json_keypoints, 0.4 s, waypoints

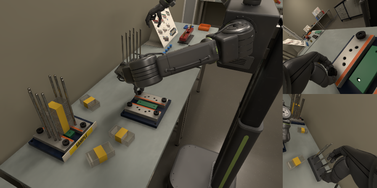R 507 -167 334, 0 0 -100, 92 40 0, 38, tips 13 14 104, 20 65 106, 5 65 105, -8 34 55, -18 33 50. L 468 117 54, 0 -1 -100, 24 97 0, 18, tips 12 -23 104, 19 -54 105, 6 -54 105, -8 -36 47, -18 -36 43. Base. Camera 103 882 691, 33 -72 -61, -91 -42 1
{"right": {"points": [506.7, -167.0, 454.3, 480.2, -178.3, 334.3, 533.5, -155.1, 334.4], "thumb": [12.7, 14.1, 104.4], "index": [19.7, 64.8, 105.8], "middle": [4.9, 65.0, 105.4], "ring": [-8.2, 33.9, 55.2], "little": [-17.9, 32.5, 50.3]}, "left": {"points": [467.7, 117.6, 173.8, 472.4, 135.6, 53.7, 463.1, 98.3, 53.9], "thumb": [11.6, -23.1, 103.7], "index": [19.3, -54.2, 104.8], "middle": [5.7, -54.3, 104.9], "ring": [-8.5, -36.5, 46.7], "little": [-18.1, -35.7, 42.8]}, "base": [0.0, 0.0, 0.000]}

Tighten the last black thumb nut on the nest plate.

{"right": {"points": [506.9, -166.7, 454.3, 480.4, -178.2, 334.2, 533.6, -155.0, 334.3], "thumb": [12.6, 14.3, 104.4], "index": [19.3, 65.5, 105.8], "little": [-17.7, 32.5, 50.3]}, "left": {"points": [468.0, 118.1, 174.1, 472.9, 127.6, 54.0, 462.4, 107.3, 54.2], "thumb": [12.1, -37.4, 99.3], "index": [18.5, -45.6, 102.9], "middle": [5.3, -47.7, 103.0], "ring": [-8.5, -36.6, 46.6], "little": [-17.9, -35.6, 42.8]}, "base": [0.1, 0.1, 0.000]}
